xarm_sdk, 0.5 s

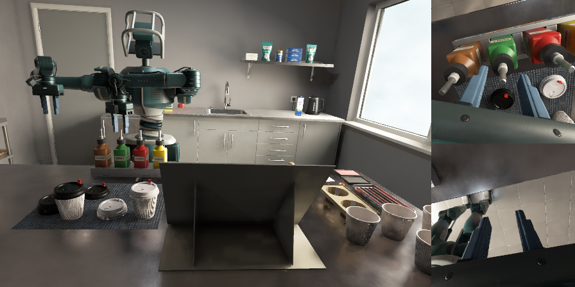R 279 -379 262, 0 0 -100, 1 -100 0, 36. L 365 -48 207, 1 0 -100, 42 91 1, 44. Base. Camera 1457 290 467, -96 7 -27, 6 100 5
right.set_servo_cartesian([278.6, -379.2, 262.4, 179.9, 0.2, 0.5])
right.set_gripper_position(276)
left.set_servo_cartesian([364.6, -47.7, 206.9, 179.7, 0.2, 155.4])
left.set_gripper_position(337)
base.move(0.0, 0.0, 0.0)

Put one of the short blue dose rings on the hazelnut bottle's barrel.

right.set_servo_cartesian([278.4, -379.2, 262.3, 180.0, 0.2, 0.5])
left.set_servo_cartesian([367.6, -2.4, 261.5, 180.3, 0.1, 175.7])
base.move(0.0, 0.2, 0.0)
